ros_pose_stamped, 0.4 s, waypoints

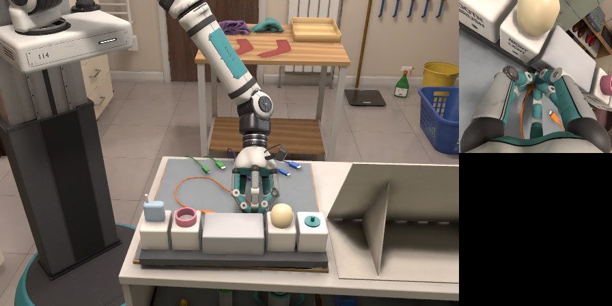R 749 150 913, 51 -49 -71, -82 -53 -22, 10, tips 0 -12 142, 9 -4 141, 4 8 141, -7 17 144, -15 -10 143. Base. Camera 1299 -414 1560, -64 56 -53, 67 75 0
pose: {position: {x: 0.7492, y: 0.1496, z: 0.9125}, orientation: {x: 0.792, y: -0.475, z: 0.374, w: 0.087}}
gripper: {position: 0.0101}
thumb: {thumb_x: 0.0000, thumb_y: -0.0121, thumb_z: 0.1421}
index: {index_x: 0.0094, index_y: -0.0036, index_z: 0.1414}
middle: {middle_x: 0.0042, middle_y: 0.0076, middle_z: 0.1411}
ring: {ring_x: -0.0068, ring_y: 0.0170, ring_z: 0.1436}
little: {little_x: -0.0149, little_y: -0.0101, little_z: 0.1429}
base: {forward: 0.0000, left: 0.0000, turn_left: 0.000}

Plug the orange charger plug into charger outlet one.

pose: {position: {x: 0.7516, y: 0.1457, z: 0.9097}, orientation: {x: 0.792, y: -0.475, z: 0.374, w: 0.086}}
gripper: {position: 0.0000}
thumb: {thumb_x: 0.0000, thumb_y: -0.0098, thumb_z: 0.1406}
index: {index_x: 0.0060, index_y: -0.0017, index_z: 0.1394}
middle: {middle_x: 0.0031, middle_y: 0.0043, middle_z: 0.1393}
ring: {ring_x: -0.0061, ring_y: 0.0075, ring_z: 0.1392}
little: {little_x: -0.0096, little_y: -0.0031, little_z: 0.1392}
